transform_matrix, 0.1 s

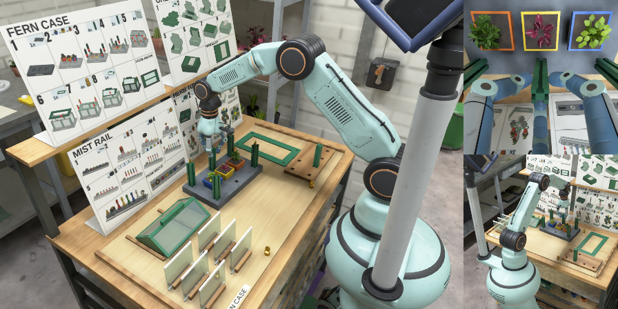R 586 -23 120, -2 0 -100, 57 82 -1, 22, tips 0 -21 147, 17 10 147, -15 8 147. Base. Camera -25 793 810, 44 -69 -57, -84 -54 0
matrix: -0.825 0.565 -0.016 0.586 0.565 0.825 -0.004 -0.023 0.011 -0.012 -1.000 0.120; gripper: 0.022; thumb: 0.000 -0.021 0.147; index: 0.017 0.010 0.147; middle: -0.015 0.008 0.147
base: 0.000 0.000 0.000

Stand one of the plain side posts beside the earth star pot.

matrix: -0.825 0.565 -0.016 0.586 0.565 0.825 -0.004 -0.023 0.011 -0.013 -1.000 0.120; gripper: 0.037; thumb: 0.000 -0.029 0.147; index: 0.025 0.014 0.146; middle: -0.023 0.013 0.147
